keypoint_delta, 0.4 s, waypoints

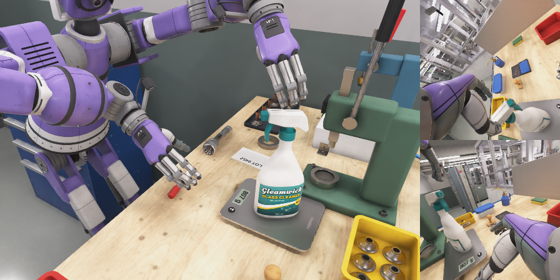R -46 411 574, 71 68 17, 23 0 -97, 96, tips 15 -13 123, 21 104 125, 4 106 125, -12 107 122. L 138 230 547, 35 94 1, -2 0 100, 60, tips 15 -9 124, 21 -84 125, 4 -84 125, -13 -85 121. Camera 555, 0 52 85, 100 0 0

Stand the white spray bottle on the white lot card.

R500499501501502498500502497t500500500i500501500m500500500r500500500 L505513500499501487498501512t500489500i500505500m500504500r500503500
